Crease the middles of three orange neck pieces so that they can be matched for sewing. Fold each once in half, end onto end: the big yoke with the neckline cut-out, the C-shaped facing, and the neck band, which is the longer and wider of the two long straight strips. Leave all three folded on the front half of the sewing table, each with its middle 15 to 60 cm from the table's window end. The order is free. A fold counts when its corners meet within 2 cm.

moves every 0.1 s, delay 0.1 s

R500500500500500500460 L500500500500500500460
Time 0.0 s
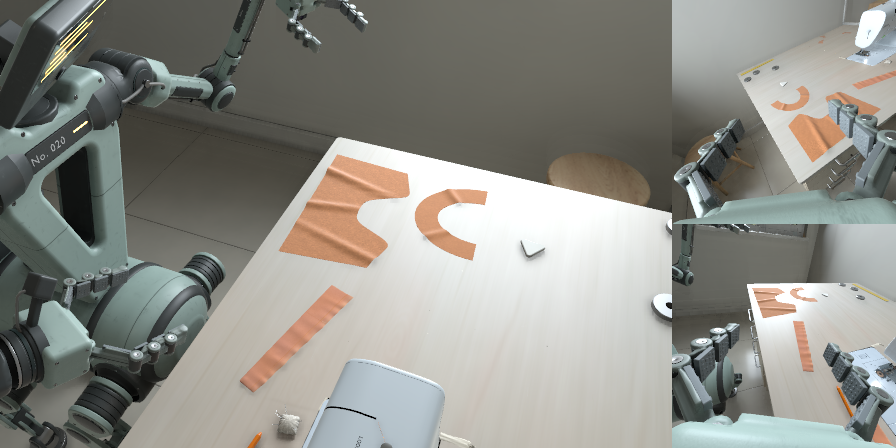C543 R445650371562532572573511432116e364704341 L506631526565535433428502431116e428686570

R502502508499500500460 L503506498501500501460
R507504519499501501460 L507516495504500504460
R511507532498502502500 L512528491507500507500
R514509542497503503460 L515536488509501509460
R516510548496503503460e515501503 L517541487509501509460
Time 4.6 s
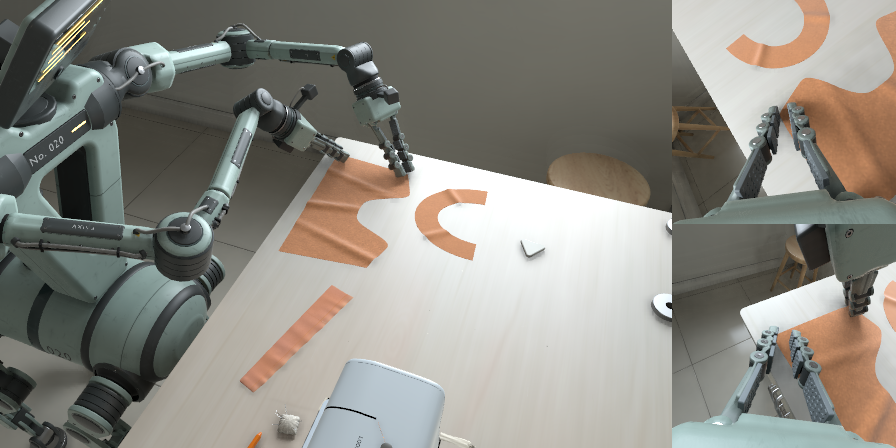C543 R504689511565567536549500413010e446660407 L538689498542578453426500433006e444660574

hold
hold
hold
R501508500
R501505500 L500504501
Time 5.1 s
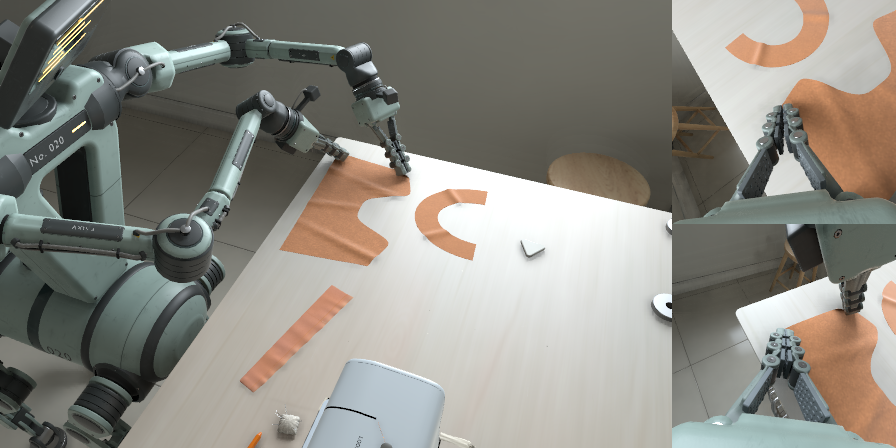C543 R505690511565567536549500413000e446660407 L538689499542578453426500433001e444660574

R501500500 L500499501
R500492499 L500491500
R499484498 L499483498
R499485498 L498486498
hold
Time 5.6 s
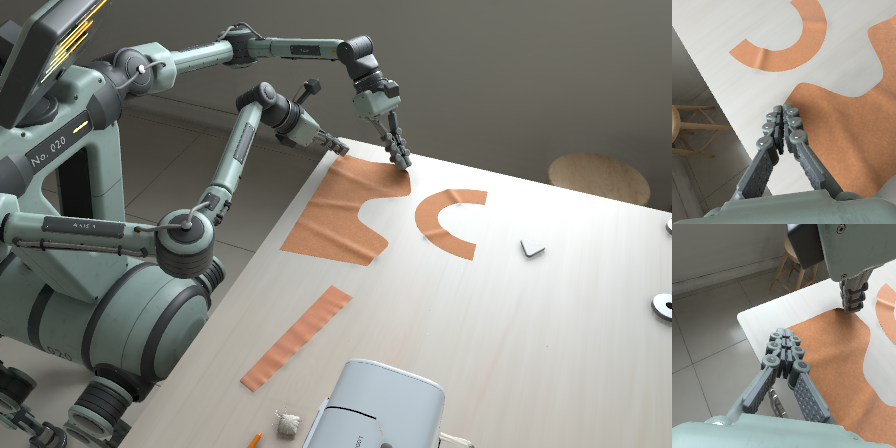C543 R505685510564568535548500413000e446658407 L537684498541579454426500433001e445659574

hold
L500500500
R499500500500500500523
hold
hold
hold
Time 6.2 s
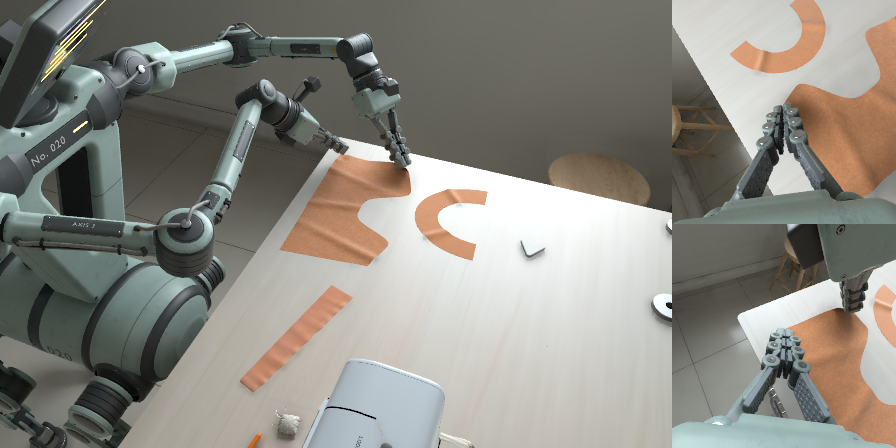C543 R505685510564568535548500413000e446658407 L537684498541579454426500433001e445659574

hold
hold
hold
R500506504501501499500e501496503
R499513510501502499500e501493507
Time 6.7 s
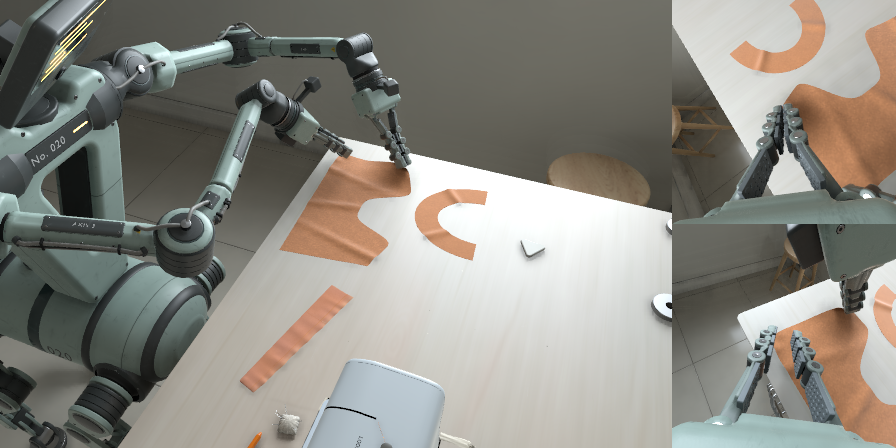C543 R505685510564568535548500412023e447657407 L537684498541579454426500433001e445659574

R499514509500502500500e500496508
R500513503500501500477e499502502
R503509498500500500500
R506509496 L501501500
R506509496
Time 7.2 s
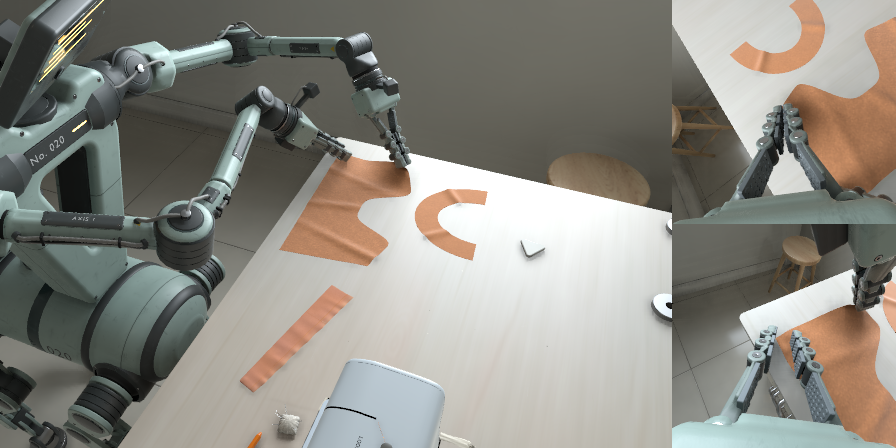C543 R505689513566566535547500412022e447656408 L537684498541579454426500433001e445659574

R505509497
hold
hold
hold
hold
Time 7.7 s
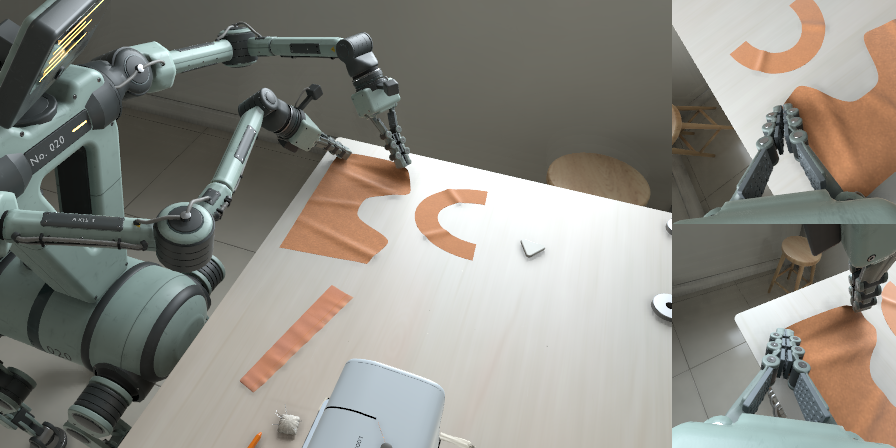C543 R506690512566566535547500411000e447656408 L537684498541579454426500433001e445659574

R501504499
R501500499
R500492499
R499484498
R499486498
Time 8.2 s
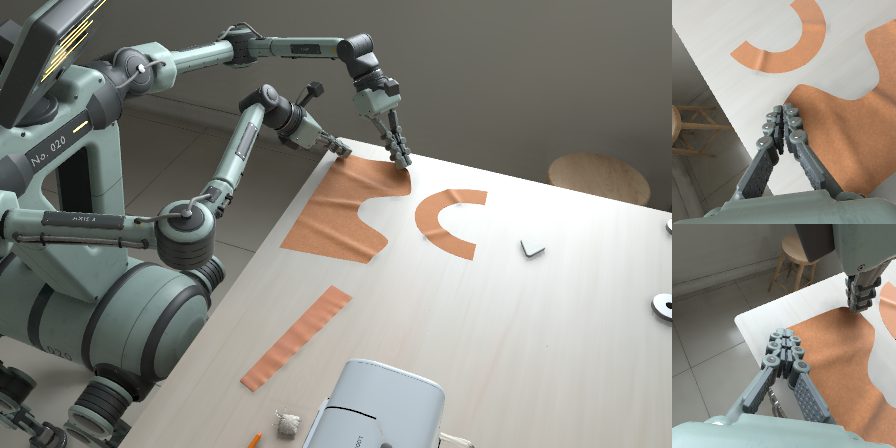C543 R506687512565567534546500411000e447655408 L537685498541579454425500433001e445659574

hold
hold
hold
R496501497499502502529
R492502494498504504500
R494501496498503503500
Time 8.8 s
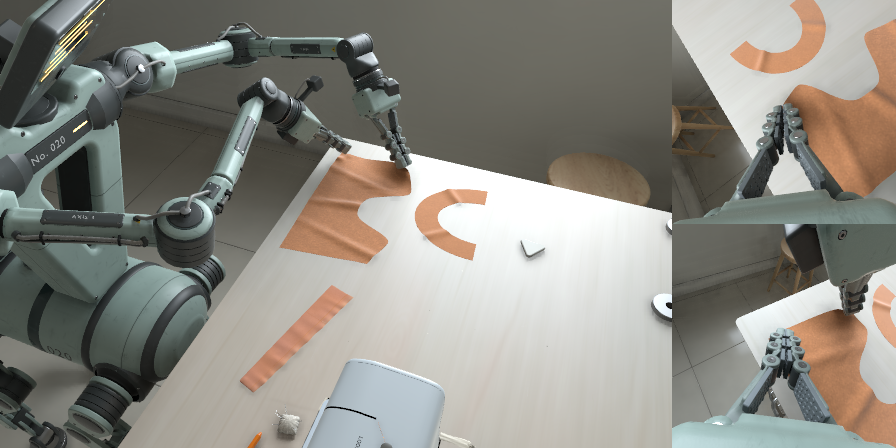C543 R505685511565569533545500411000e447653408 L537685498541579454426500433001e445659574

hold
R500500500
hold
hold
hold
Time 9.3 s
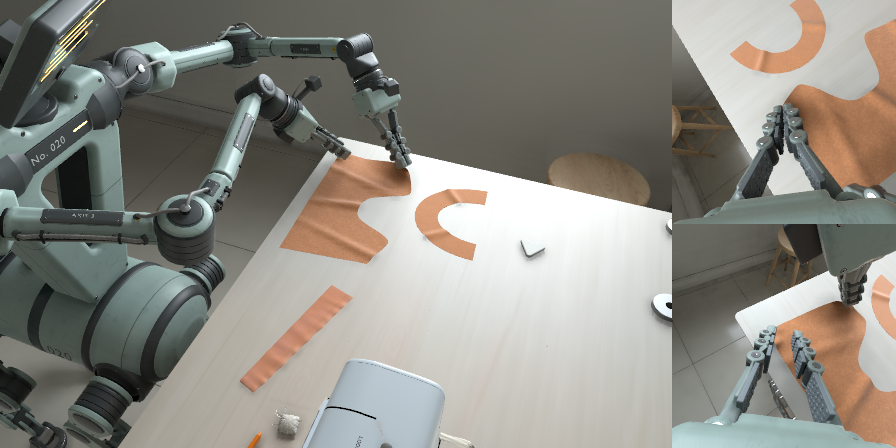C543 R504685510564571530543500410029e447653408 L537685498541579454426500433001e445659574

hold
R505507504500498500497e500499501
R509513508500496500500e502479500
R507514505e502478499
R502511501
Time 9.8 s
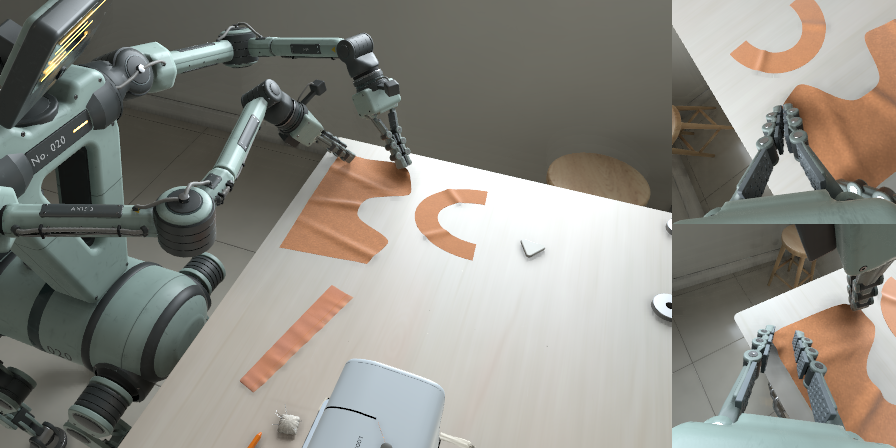C543 R507689512563570532546499411028e448647409 L537684498541579454426500433001e445659574

R499509500500500501490
R500510500500500502490
R501510500500500502490
R501509499500500501492
R502509499499500501494
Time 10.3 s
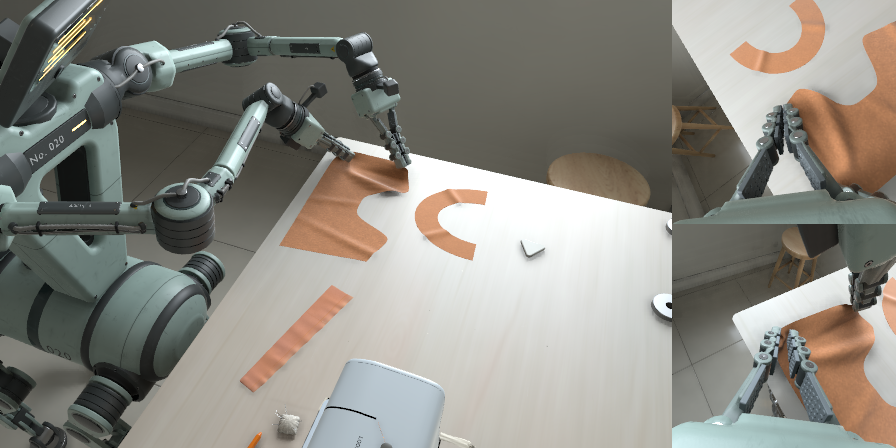C543 R507690511564569533546500411007e448647408 L537684498541579454426500433001e445659574

R502509499499500502500
R502508499499500502495
R503508499
hold
hold
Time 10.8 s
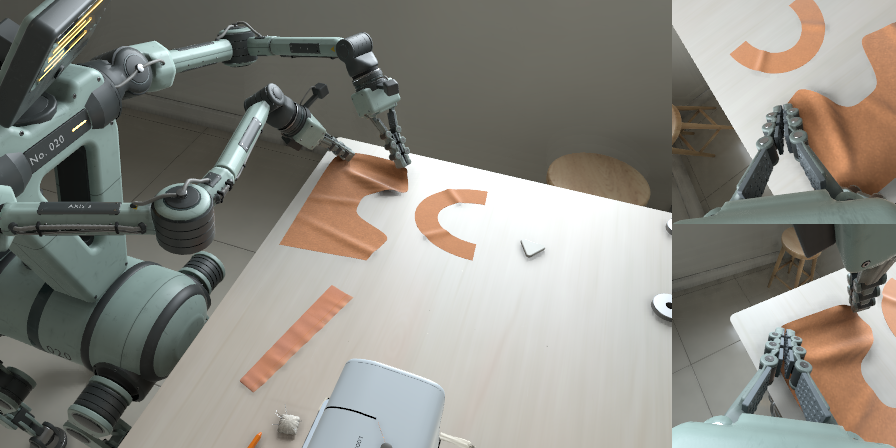C543 R508690511563570533546500411001e448647409 L537684498541579454426500433001e445659574

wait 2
R502504499
R502498499
R501490498
R499483498
R499488499
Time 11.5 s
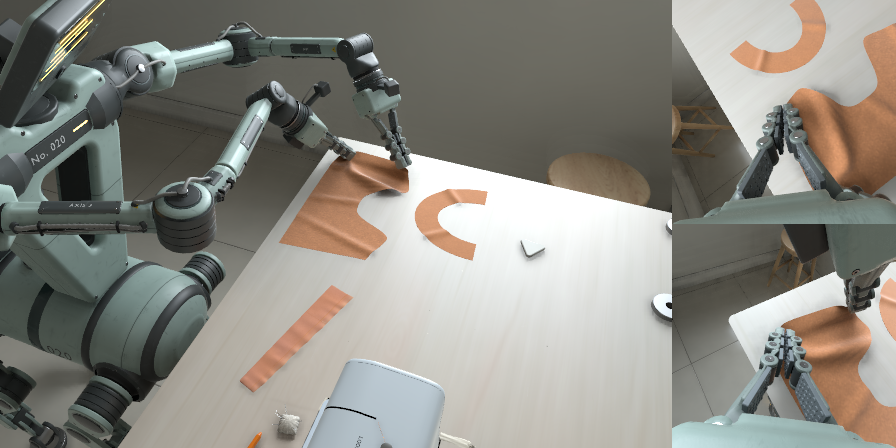C543 R508687511563571532546500411001e448645408 L537685498541579454426500433001e445659574

hold
R500500500
hold
hold
hold
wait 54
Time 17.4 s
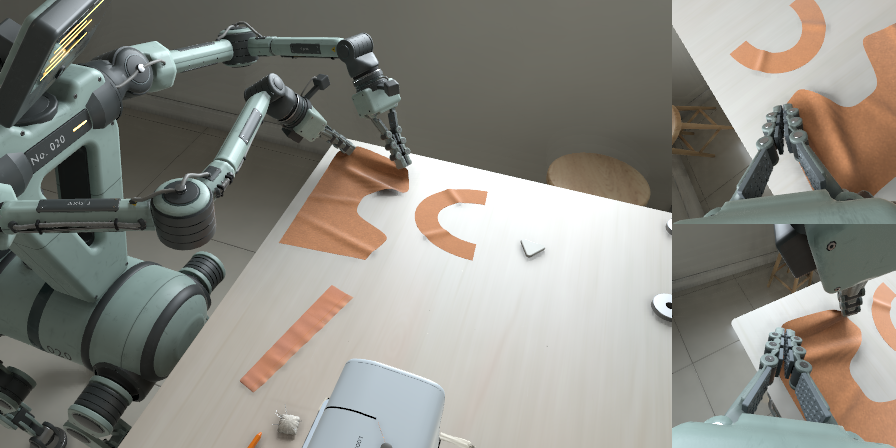C543 R508685510563571532546500411001e448644408 L537685498541579454426500433001e445659574

hold
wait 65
R498489494503501500500 L498489494503500499500
R495477487506503499500 L495478487506500498500
R491471478508505498500 L491472479509500497500
R488472472510507498500 L489473472511500497500
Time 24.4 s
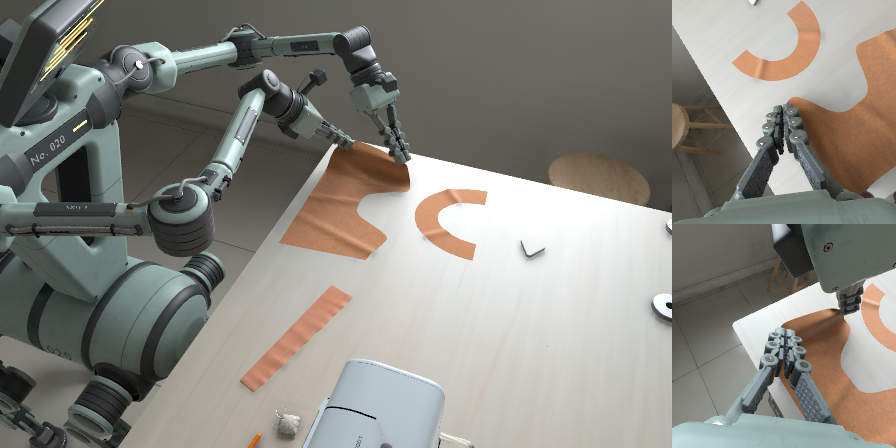C543 R506678506565568534543505410001e448643404 L536678494543581459426506434001e448660572

R486477464511509499500 L486478464512499497500
R484484458512510500500 L484485459513499496500
R482494455513510500500 L483494456513499496500
R481503453513511500500 L482502454513499496500
R482512454513511501500 L482509454513499496500e530497458
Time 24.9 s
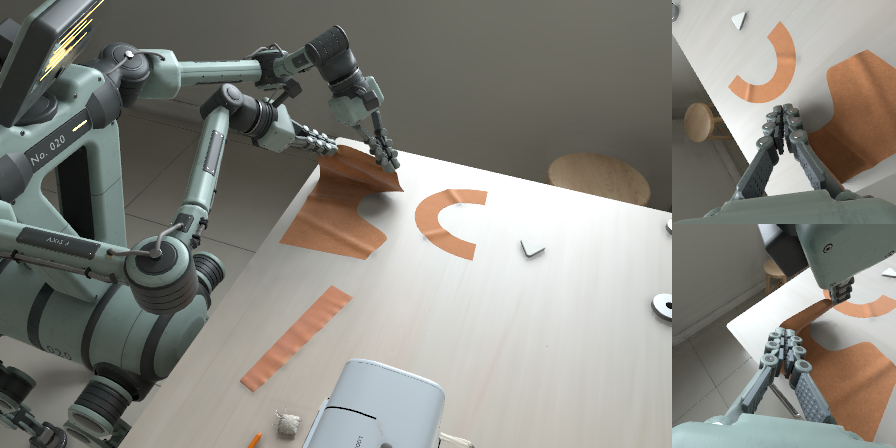C543 R496669482573557537525528407001e444650375 L526670470550585483428529437001e470664548

R483518455514510502500 L482515456513499495500e526485463
R483523458513509502500 L483521460513500496500e522481466
R484526460512508502500 L484524462511500497500e519481465
R485527463511508503500 L485524465509499497500e517482464
R486523466509507503500 L486521467508500498500e514484465
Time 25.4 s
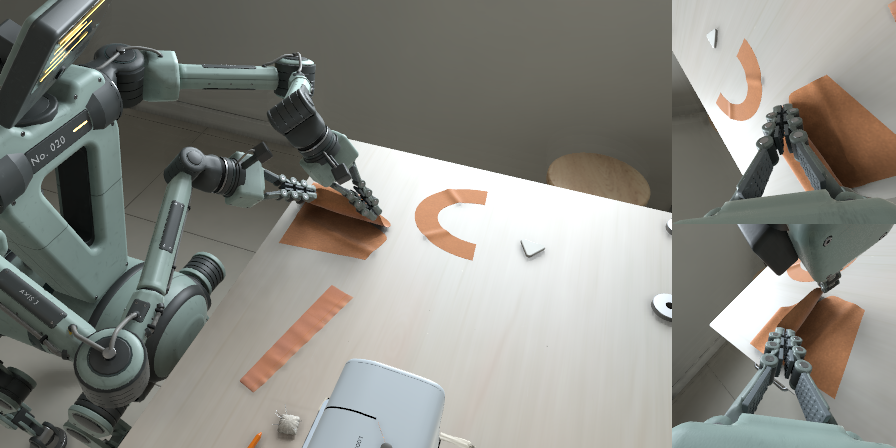C543 R487681458577551538509551414001e428668353 L517681448556582504433549444001e483654527

R488518470506506503500 L488516472505500499500e510484469
R490513475503505503500 L490511476502500499500e507483475
R492510480502504503500 L492508481e505484482
R494506485501504502514 L494506486500500500514e504484489
R497503493 L497502493
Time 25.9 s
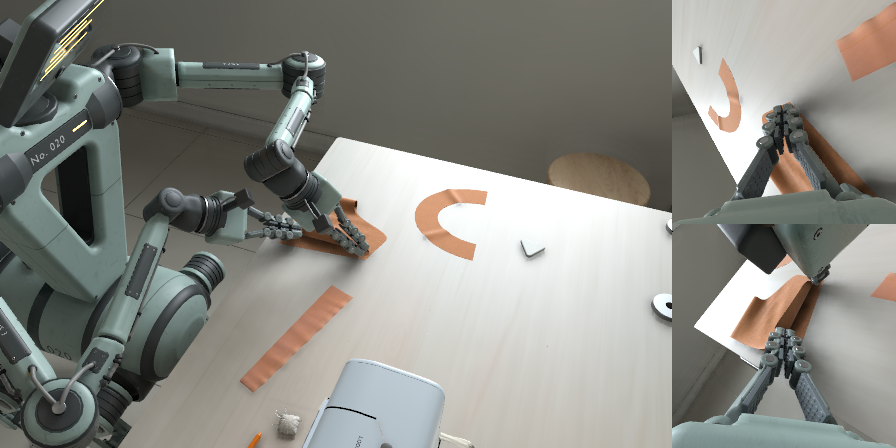C543 R482688446578551535500557418001e417673343 L513687436558581509434553447001e486647515

L499500498
R500500500500500501500
hold
hold
L500500500
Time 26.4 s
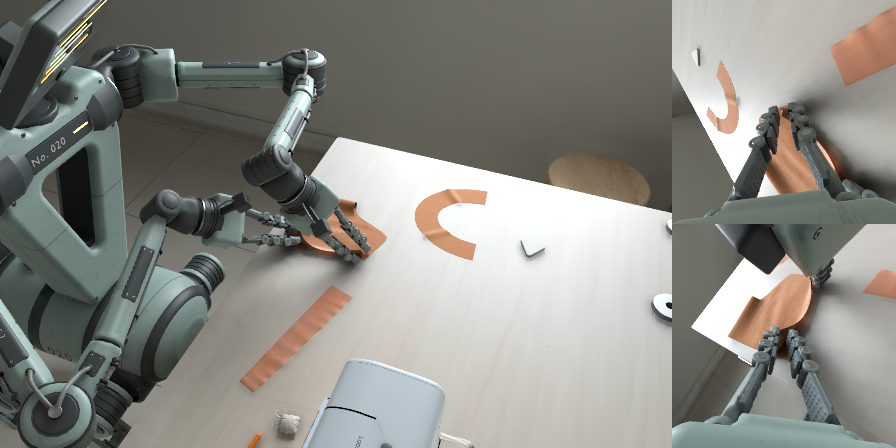C543 R482688445578552534498557418015e416674342 L512688435558581509434553447015e487645514

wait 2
R496493495495500502500 L495493495495500502500
R491486491490500504497 L491485491490500504500
R487479489488500505500 L493478495487500505500
R486476485486502506500 L499477503485499504500
R485479472487506507500e510466499 L514482518486496502500
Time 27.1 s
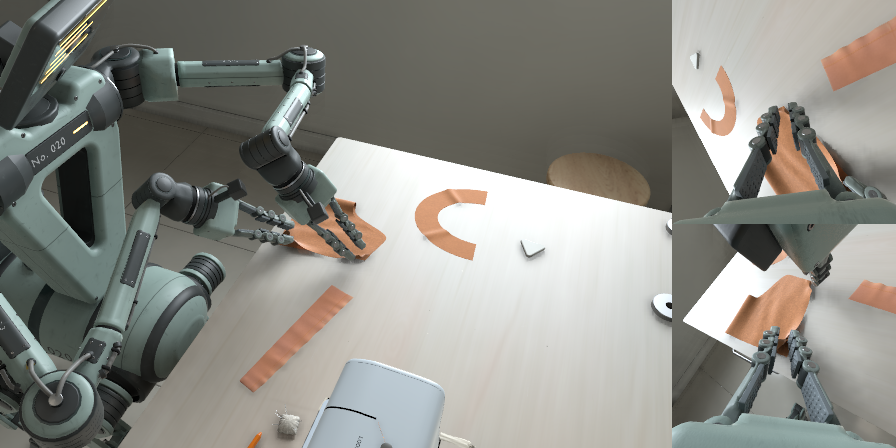C543 R478683441576559527496546412015e421666342 L509682432554584498432542441015e486644517

R485485459490510507500e497472489 L528488531489493501500
R485491452492513506500e489480483 L535492536491491500500
R484494450493514506500 L536495537492490499500
R485496450493514507500e483484481 L537496538493491498500
R485498449493514507500e480475481 L537498538493491498500
